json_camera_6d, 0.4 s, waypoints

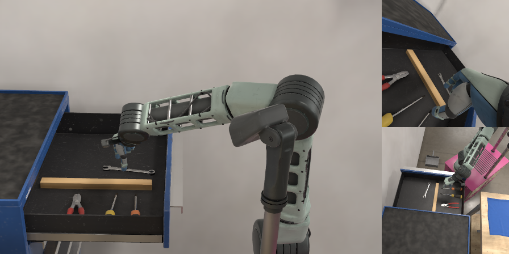R -197 96 1615, -4 85 53, -37 -51 78, 30, tips 13 10 105, 13 70 106, 5 37 62, -8 34 55, -18 33 49. Camera 985, 3 -89 -46
{"arm": {"position": [-0.197, 0.096, 1.615], "rotation": [-0.928, 0.162, -0.334, -0.369, -0.505, 0.780], "gripper": 0.030, "thumb": [0.013, 0.010, 0.105], "index": [0.013, 0.070, 0.106], "middle": [0.005, 0.037, 0.062], "ring": [-0.008, 0.034, 0.055], "little": [-0.018, 0.033, 0.049]}}

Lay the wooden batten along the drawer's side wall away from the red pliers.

{"arm": {"position": [-0.288, 0.132, 1.736], "rotation": [-1.000, -0.016, -0.021, -0.007, -0.595, 0.804], "gripper": 0.033, "thumb": [0.013, 0.008, 0.104], "index": [0.013, 0.071, 0.105], "middle": [0.005, 0.037, 0.063], "ring": [-0.008, 0.034, 0.055], "little": [-0.017, 0.033, 0.050]}}
